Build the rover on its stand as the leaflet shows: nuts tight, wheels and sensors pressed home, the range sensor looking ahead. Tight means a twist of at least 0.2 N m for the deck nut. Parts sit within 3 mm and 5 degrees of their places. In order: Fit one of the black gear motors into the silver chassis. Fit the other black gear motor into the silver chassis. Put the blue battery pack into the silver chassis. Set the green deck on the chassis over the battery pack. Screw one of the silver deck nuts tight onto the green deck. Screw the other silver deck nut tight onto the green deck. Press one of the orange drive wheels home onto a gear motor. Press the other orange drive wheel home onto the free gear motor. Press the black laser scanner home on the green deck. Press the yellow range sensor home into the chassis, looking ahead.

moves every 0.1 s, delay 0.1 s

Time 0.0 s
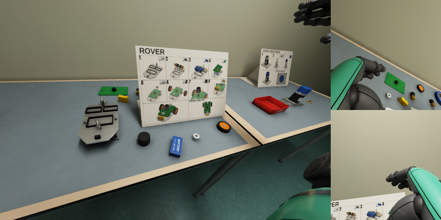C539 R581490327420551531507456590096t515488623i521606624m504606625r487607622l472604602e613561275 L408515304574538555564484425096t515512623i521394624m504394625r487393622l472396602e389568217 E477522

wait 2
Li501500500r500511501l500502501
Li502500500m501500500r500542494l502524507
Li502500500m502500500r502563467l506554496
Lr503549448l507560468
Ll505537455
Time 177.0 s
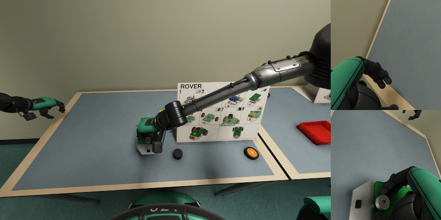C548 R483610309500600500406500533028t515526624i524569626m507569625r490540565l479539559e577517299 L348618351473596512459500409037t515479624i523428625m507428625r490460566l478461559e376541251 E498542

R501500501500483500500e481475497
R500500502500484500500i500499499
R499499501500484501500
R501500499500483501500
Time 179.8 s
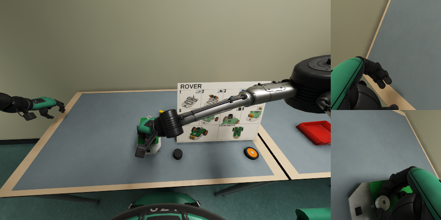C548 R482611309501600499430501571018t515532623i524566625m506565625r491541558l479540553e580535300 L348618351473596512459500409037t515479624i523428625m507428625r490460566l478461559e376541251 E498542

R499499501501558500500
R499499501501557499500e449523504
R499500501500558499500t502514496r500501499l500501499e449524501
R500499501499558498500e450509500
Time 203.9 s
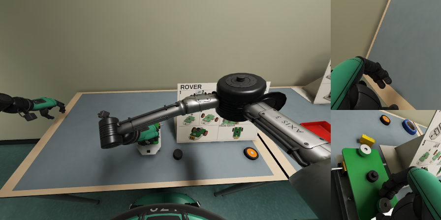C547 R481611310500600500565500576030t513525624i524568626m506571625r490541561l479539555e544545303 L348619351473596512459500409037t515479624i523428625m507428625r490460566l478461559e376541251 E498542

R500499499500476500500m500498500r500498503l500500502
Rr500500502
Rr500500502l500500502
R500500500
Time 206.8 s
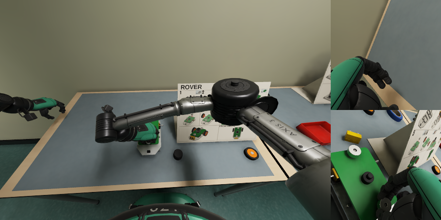C548 R481611310500600500583500555017t514531624i525559624m507566625r490542556l478542551e542548302 L348619351473596512459500409037t515479624i523428625m507428625r490460566l478461559e376541251 E498542

R502500498500498500500t499499500i500502500m500502500
Rt499499500i500502500m500503500
R501500499500495500500t500495499i500504500m500504500r500500502l501500501
R501500499500478500500i499506501m500501500r500498503
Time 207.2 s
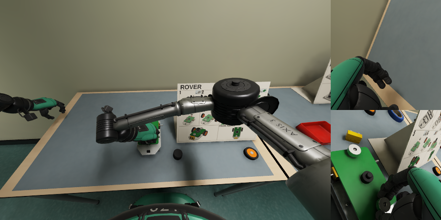C547 R481611309500600500582500557023t513528624i526562624m506569626r490541557l478541552e542548302 L348619351473596512459500409037t515479624i523428625m507428625r490460566l478461559e376541251 E498542

R501500499500460500500t501497500i499506501m500499500r500499506l501498505
R501499499500448500500i499504501r500500504
R501499499500444500500i499501500r500500503l500499503
R501499499500443500500r500500502l500500502
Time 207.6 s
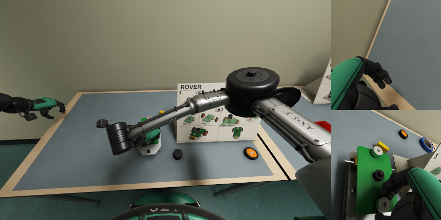C547 R482611309500600500538500593029t514524624i524569626m506569626r490540562l479539556e549542304 L348619351473596512459500409037t515479624i523428625m507428625r490460566l478461559e376541252 E498542

R500499499500443501500t501501500r500500502
R501499499500442501500r500500502l500500502e549478494
R501499500500442501500r500500502l500500502
R502499500500443501500e539476489
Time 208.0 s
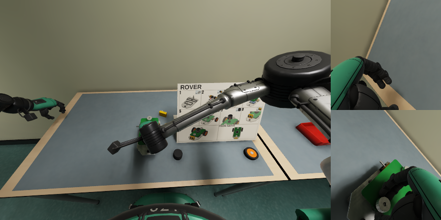C547 R482611309501600500458501591029t515525624i524568625m506569625r490540565l479539558e567534303 L348619351473596512459500409037t515479624i523428625m507428625r490460566l478461559e376541252 E498542

R502500500499446501500
R501499501500459501500e510473494
R500499501500474502500
R500499501499483501500
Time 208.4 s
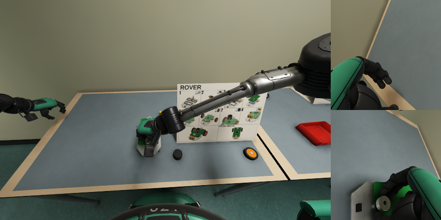C547 R482611309501600501411501545028t515525624i524568625m506569625r490540566l478539559e578523300 L348619351473596512459500409037t515479624i523428625m507428625r490460566l478461559e376541252 E498542

R500499501499485501500
R500500500499485500500
R501500499499484500500
R501499500500484500500e477471496
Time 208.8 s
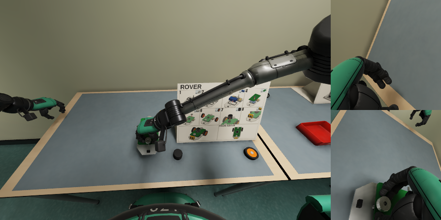C548 R482611308500600500403501524028t515525624i524568625m506569625r490540566l478539559e574515299 L348619351473596512459500409037t515479624i523428625m507428625r490460566l478461559e376541251 E498542

R500499502501485500500
R499499502501484500500
R500500500500482501500
R502500500499482501500e527547503
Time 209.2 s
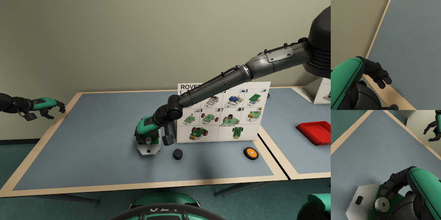C547 R482611309500600501400500501028t515525624i524568625m506569625r490540566l478539559e572512299 L348619351473596512459500409037t515479624i523428625m507428625r490460566l478461559e376541252 E498542

R501500500500482500500e518542501
R500499500500482500500
R500500499500484500500e505528500
hold
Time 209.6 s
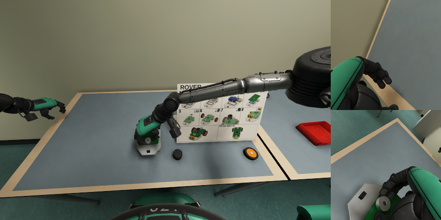C547 R482611309500600500403500476028t515525624i524568625m506569625r490540566l478539559e580530300 L348619351473596512459500409037t515479624i523428625m507428625r490460566l478461559e376541252 E498542

hold
R500500500500500500500
hold
hold
Rt500504500i500496500m500495500
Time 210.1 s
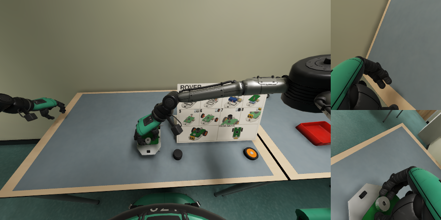C547 R482611309500600500404500471028t515525624i524568625m506569625r490540566l478539559e580534300 L348619351473596512459500409037t515479624i523428625m507428625r490460566l478461559e376541252 E498542

R500500500500501500500
R500500500500502500500t500504500i500495500m500494500
R500500500500502500500t500504500i499500500m500499499
R500500500500502500500t500506499i499497499m500496498
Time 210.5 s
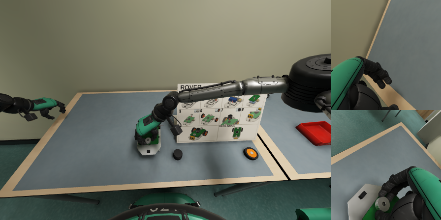C547 R482611309500600500404500473022t515528624i524565626m506565626r490540566l478539559e580533300 L348619351473596512459500409037t515479624i523428625m507428625r490460566l478461559e376541252 E498542

Rt502520493i499490497m500489495r500501498l500500498
R500500500500502500500t504533486i498483494m499483493r500500497l501500497
Rt505536483i497481493m499481491r500500497
R500499500500501500500i497481493m499480491r500500497l501501497
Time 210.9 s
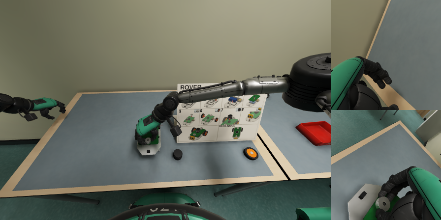C547 R482611309500600500403500475017t515531624i524563625m505564625r490540564l479539557e580533300 L348619351473596512459500409037t515479624i523428625m507428625r490460566l478461559e376541252 E498542

R500499502500502500500t504535483r500500497
R499500502500505500500t503528488i498485495m500484493r500500497l500500498
R499499502500507500500t501524491i497487496m501488495r500500497l500500498
R500499502500508500500t501525490l500500498
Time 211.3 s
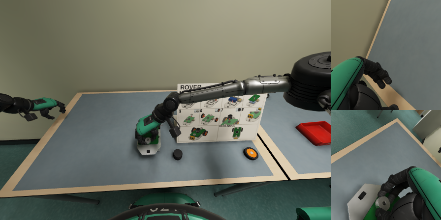C547 R482611309500600500402500480016t516532624i525563625m504562625r490540560l479540554e580532300 L348619351473596512459500409037t515479624i523428625m507428625r490460566l478461559e376541252 E498542

R500500503500507500500t502527489i496485495m501486494r500501497l500501498
R500500503500505500500t503529488i496484494l500501498
hold
Rt503528488r499501499l500501499
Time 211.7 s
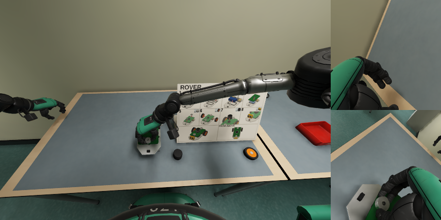C547 R482611310500600499401500488017t515531624i524564625m506563625r491541557l479541552e580530300 L348619351473596512459500409037t515479624i523428625m507428625r490460566l478461559e376541252 E498542

R500500503501500500500
hold
Rt503527489m500486494r500502499
R500500503500501500500
R500500503500503500500
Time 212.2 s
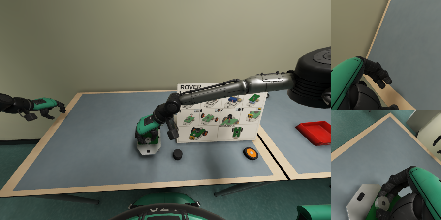C547 R482611310500600500401500488017t515531624i524563625m506563625r490543556l478542551e580530300 L348619351473596512459500409037t515479624i523428625m507428625r490460566l478461559e376541252 E498542

R500500504500506500500
R500500504501507500500
R501500505501508500500
R501500505500508500500
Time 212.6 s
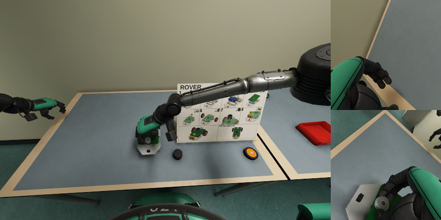C547 R482611310500600500400500495017t515531624i524563625m507563625r490543556l478542551e580528300 L348619351473596512459500409037t515479624i523428625m507428625r490460566l478461559e376541252 E498542

R501500506500508500500e495487500
R501500506501508499500e495486500
R501500506501507499500e495488500
R501500506500505500500e497494500
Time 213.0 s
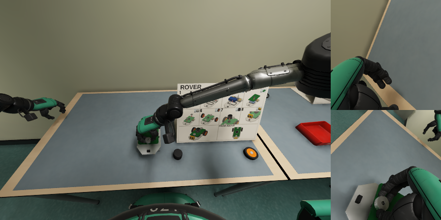C547 R482611310500600500400500506017t514531624i524564625m507563625r490543556l478542551e579523300 L348619351473596512459500409037t515479624i523428625m507428625r490460566l478461559e376541252 E498542

Ri497485495m499487495
hold
hold
R502500506501506499500t505525490
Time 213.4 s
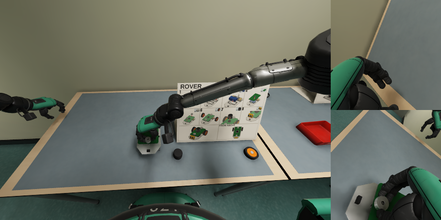C547 R482611310499600499400500508017t514532624i524564626m507563625r490543556l478542551e578521300 L348618351473596512459500409037t515479624i523428625m507428625r490460566l478461559e376541252 E498542

R502500505501512499500e499495499
R502500505501514499500t506525490m498487494e505504499
R503500505500515500500e508513499
R503500504500515500500i497484494m499489495
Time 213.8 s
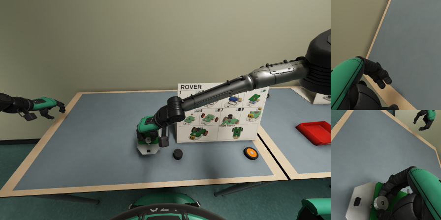C547 R483611311500600500402500522015t514532624i524565626m506559624r490543556l478542551e579521300 L348619351473596512459500409037t515479624i523428625m507428625r490460566l478461559e376541252 E498542

R502500501500514500500i497482494m500494498
R501500500501514500500i496481493m500497499
R501499500501513499500t505521492i496482493m500500501
R501499500500509499500t506522492i496481493m500499500
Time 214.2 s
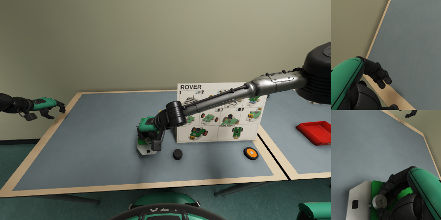C547 R483611311500600500409500541013t513533623i525566626m506557623r490543556l478542551e582527299 L348619351473596512459500409037t515479624i523428625m507428625r490460566l478461559e376541252 E498542

Rt507522491m500497499
Rt507519493i497482494m500499499
Rt506514496i498484495m500503501
hold
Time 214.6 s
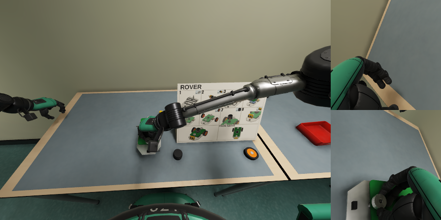C548 R483611311500600500411500546012t515534623i524566626m506556623r490543556l478542551e582528299 L348619351473596512459500409037t515479624i523428625m507428625r490460566l478461559e376541251 E498542

Rt505509497i497487496m500499499
R498500496t502505499i498494499m500498499
R496500491500501500500t500501500i500501500
R495500490500504500500t500500499m500501501
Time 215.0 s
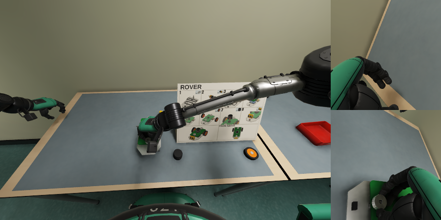C547 R483611310500600500411500546015t514532624i524566626m506557623r490543556l478542551e582529299 L348619351473596512459500409037t515479624i523428625m507428625r490460566l478461559e376541251 E498542

R496500491500508501500t502500499i501502499m500502500
R496499492500508501500t502499500i500502500m500503501
Rt502499500i500503500m501504500
Rt502496500m501509501r500498504l500499503
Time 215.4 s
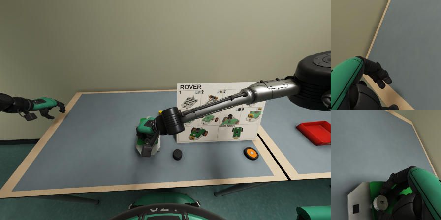C548 R482611309500600501416499555020t513529624i524569626m505560624r490543556l478542551e581531299 L348619351473596512459500409037t515479624i523428625m507428625r490460566l478461559e375541251 E498543

Rt502496501i499500500m501509501
Rt502496501m501507501r500498507l501498506
Rt501499501m501503501
Ri500499500m500499500r500500504l500500503
